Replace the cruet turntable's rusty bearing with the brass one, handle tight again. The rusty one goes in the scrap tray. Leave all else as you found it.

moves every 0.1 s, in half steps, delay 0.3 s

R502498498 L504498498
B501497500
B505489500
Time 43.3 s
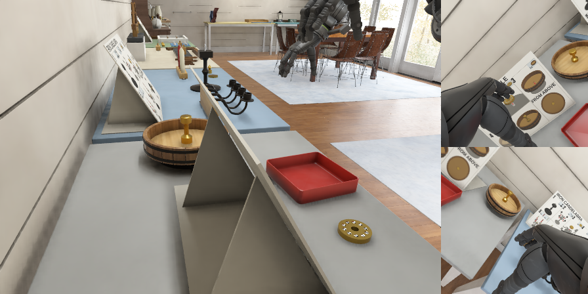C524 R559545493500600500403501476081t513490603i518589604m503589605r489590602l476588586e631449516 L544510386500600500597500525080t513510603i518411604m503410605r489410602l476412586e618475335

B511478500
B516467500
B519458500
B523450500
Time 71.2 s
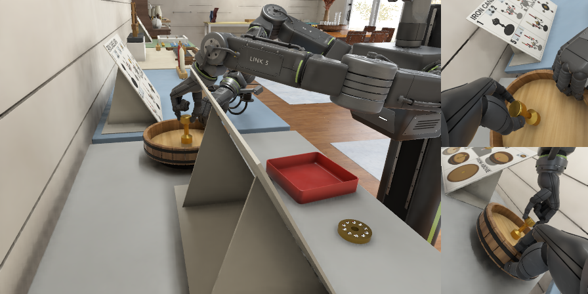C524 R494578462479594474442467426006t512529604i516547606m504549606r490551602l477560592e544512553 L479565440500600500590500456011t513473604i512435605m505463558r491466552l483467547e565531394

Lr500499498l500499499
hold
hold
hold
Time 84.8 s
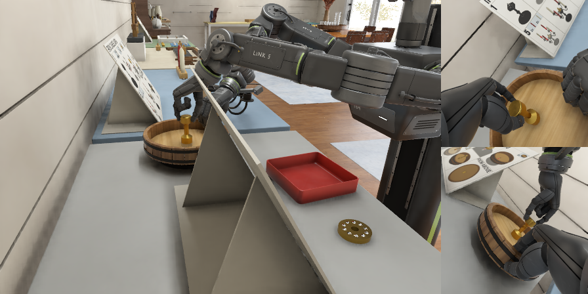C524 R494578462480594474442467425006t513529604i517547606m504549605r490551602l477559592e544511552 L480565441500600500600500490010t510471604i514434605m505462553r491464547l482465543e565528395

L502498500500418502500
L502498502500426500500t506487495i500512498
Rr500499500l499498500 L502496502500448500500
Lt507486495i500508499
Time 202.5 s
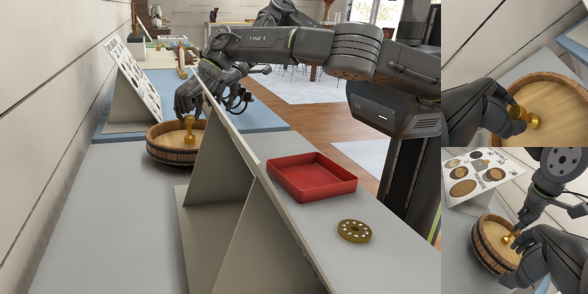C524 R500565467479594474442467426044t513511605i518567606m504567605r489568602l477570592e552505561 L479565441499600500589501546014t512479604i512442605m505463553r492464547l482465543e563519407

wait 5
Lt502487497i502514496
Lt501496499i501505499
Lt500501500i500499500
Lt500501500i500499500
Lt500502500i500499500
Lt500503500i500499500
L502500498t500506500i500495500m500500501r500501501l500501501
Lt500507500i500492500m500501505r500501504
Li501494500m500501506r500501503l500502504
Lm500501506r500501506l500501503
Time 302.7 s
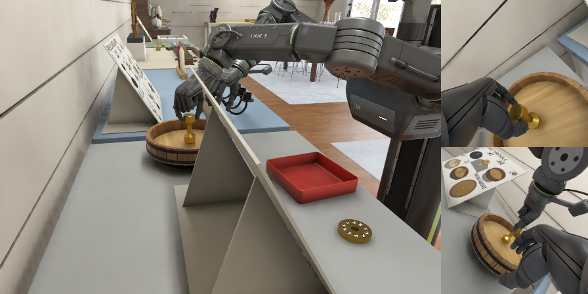C524 R500565468479594474442467426044t513511605i518567606m504567605r489568602l477570592e552505561 L480564441499600500588500547019t513483604i513439605m506462553r491464547l482465543e564517408

Lm500501506l501502504
Lm499500505r500500502l501502504
Lr500500502
hold
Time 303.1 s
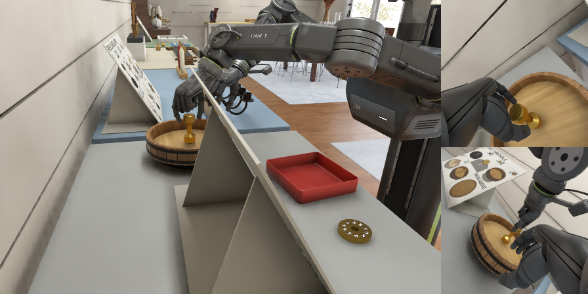C524 R500565468479594474442467426044t513511605i518567606m504567605r489568602l477570592e552505561 L479564441499600500588500547028t513489604i513433605m506464559r491466552l482467547e564517408

Lt499500500m500500501r500500502l500500502
L502496500500502500500r500500502
L502496500500514500500
L502498500500530500500r500500501
L502500500500548500500r500500501
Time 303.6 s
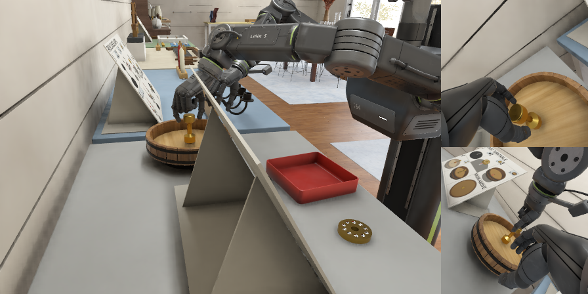C524 R500565468479594474442467426044t513511605i518567606m504567605r489568602l477570592e552505561 L479564441500600500589500546028t513489604i513433605m505464562r491466554l482467550e564517408

L502500500500564500500
L502498500500576502500
L502498498500584502500e510526450
L502498498502588502500
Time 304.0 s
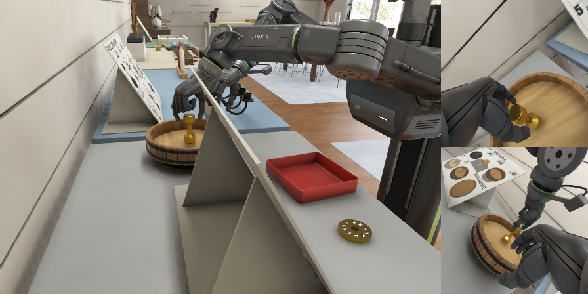C524 R500565468479594474442467426044t513511605i518567606m504567605r489568602l477570592e552505561 L479564442500600500598500520028t512489604i513433605m505464562r491466555l482467550e565519403

L502498496502590500500
L502498496502586500500
L502498496502580502500
L504500498502568502500
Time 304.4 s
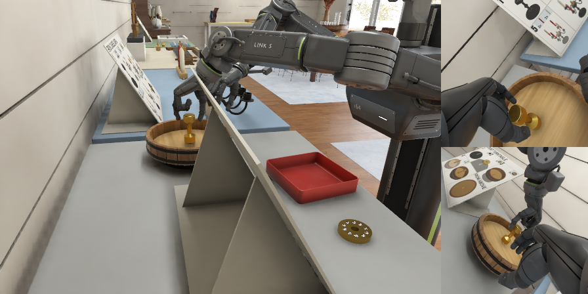C524 R500565467479594474442467426044t513511605i518567606m504567605r489568602l477570592e552505561 L480564441500600500597500478028t512489604i513433605m505464562r491466555l482467550e566523396

L504500500502556502500
L504500500500536502500
hold
hold
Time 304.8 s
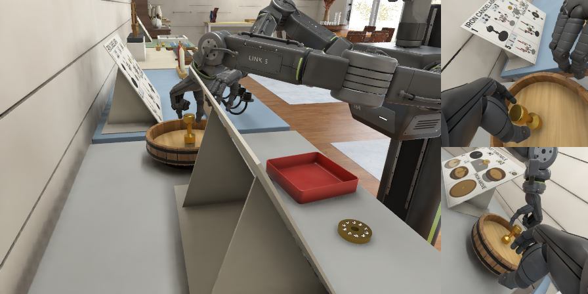C524 R500565467479594474442467426044t513511605i518567606m504567605r489568602l477570592e552505561 L480564441500600501580501441028t512489604i513433605m505464562r491466555l482467550e564530395

hold
hold
hold
Lt500495500i499505500
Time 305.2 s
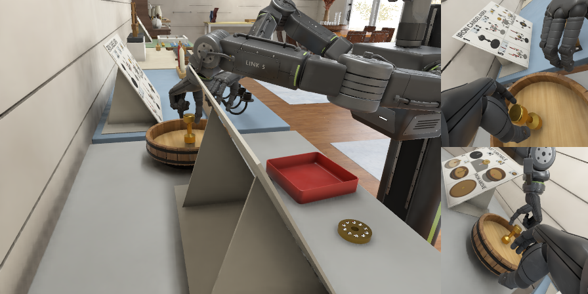C524 R500565467479594474442467426044t513511605i518567606m504567605r489568602l477570592e552505561 L480564441499600500575501434028t512489604i513433605m505464562r491466555l482467550e564531396

hold
Lt500495500i500505500
Lt500496500i500506500
Lt500496500i500506500
Lt500496500i500506500
Lt500496500i500506500
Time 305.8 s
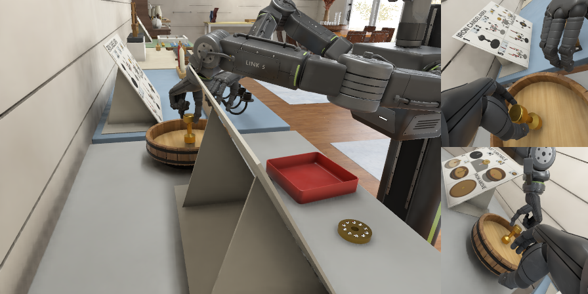C524 R500565467479594474442467426044t513511605i518567606m504567605r489568602l477570592e552505561 L480564441499600500575501434020t512484604i513439606m505464562r491466555l482467550e564531396

Li500505499
Lt501490498i502511497m500500498r500500498l500500498
Lt502484495i503517494m500500497
L504498500500492500500t502482495i503518494r500500497l501500498
L504498500500480500500t501481495i503519494m500500497l501499498
L504496500500462500500r500500498e508478492
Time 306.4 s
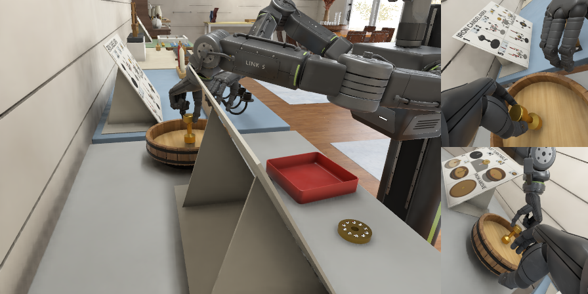C524 R500565467479594474442467426044t513511605i518567606m504567605r489568602l477570592e552505561 L480564441499600500576501435014t513481604i513444605m505464560r491466554l482467549e564531396

L502496500500444500500m500500497r500500498l500500498
L504498500500430500500t503481495r500500498l500500498
L504498498500420500500
L504498500502414500500t505482495m500500498r500500498l500500498e502456524
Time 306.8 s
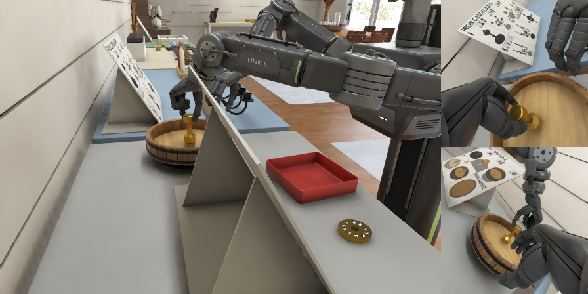C524 R500565467479594474442467426044t513511605i518567606m504567605r489568602l477570592e552505561 L480564441500600500586500449014t511480604i514444606m505464557r492466551l483466547e565528395

L502498500500410500500
L504498500500412502500
L504498500500416502500t506482495m500499498r500499498l500499499
L504500500500424502500
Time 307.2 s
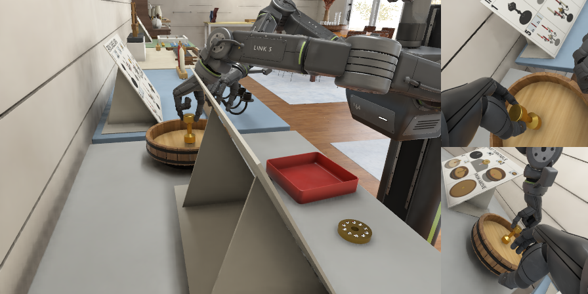C524 R500565467479594474442467426044t513511605i518567606m504567605r489568602l477570592e552505561 L479564441500600501600500493014t511480604i514444606m505463555r492466549l482467544e566521397

L504498500500436500500
L504498502498454500500
L504494502
L504494502498488500500
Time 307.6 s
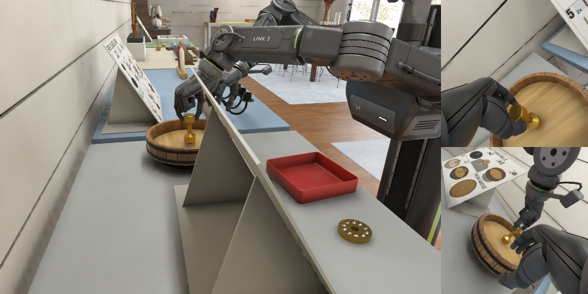C524 R500565467479594474442467426044t513511605i518567606m504567605r489568602l477570592e552505561 L479564441499600501593501536014t512480604i514443606m505463553r492465548l482466543e564518405

hold
hold
Lt506482495r500499499l500499499
hold
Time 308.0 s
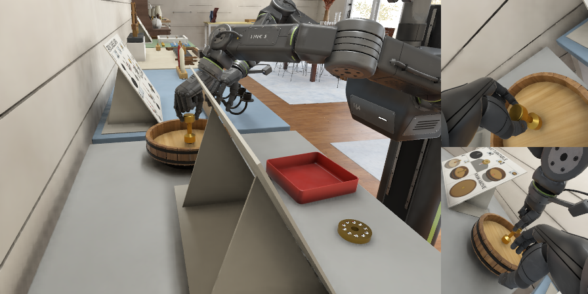C524 R500565467479594474442467426044t513511605i518567606m504567605r489568602l477570592e552505561 L479564441499600500588501547014t512480604i514443606m505462553r492465547l482466543e564518408

hold
L504498500500500500500
hold
hold
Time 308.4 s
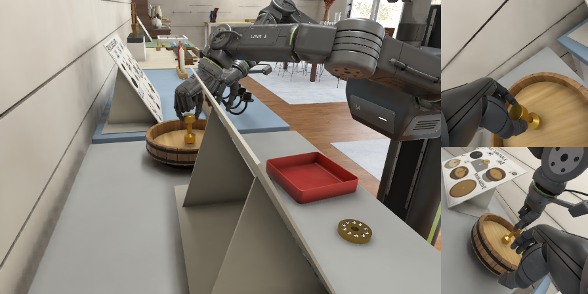C524 R500565467479594474442467426044t513511605i518567606m504567605r489568602l477570592e552505561 L479564441499600500588501547014t513480604i514443606m505463553r492464547l482465542e564518408

hold
L502498500500500500500
hold
hold
